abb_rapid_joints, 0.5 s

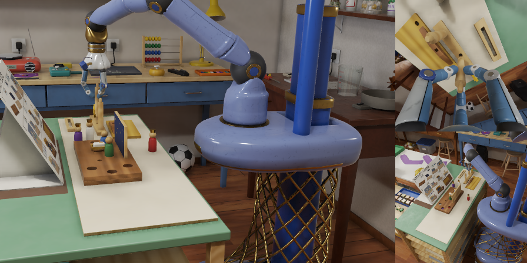R joints 4 49 -55 84 42 68 1, 485 -318 127, 1 -1 -100, 42 -91 1, 12, tips 0 -15 145, 11 7 145, -12 7 145. Torso joints 508. Base. Camera 696 1396 521, -31 -90 -29, -95 31 4
MoveAbsJ [3.7,49.2,-54.7,83.9,41.8,68.0,1.0], vmax, fine, tool0;
g_MoveTo 12.2;
Set_thumb [0.0,-15.0,145.1];
Set_index [11.4,6.6,145.2];
Set_middle [-12.4,6.9,145.0];
Set_torso [507.7];
Set_base [0.0,0.0,0.0];

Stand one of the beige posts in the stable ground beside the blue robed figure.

MoveAbsJ [2.5,42.4,-59.5,74.1,36.0,82.2,6.3], vmax, fine, tool0;
g_MoveTo 0.0;
Set_thumb [0.0,-2.2,138.6];
Set_index [-3.7,-3.3,136.2];
Set_middle [3.5,-2.2,135.6];
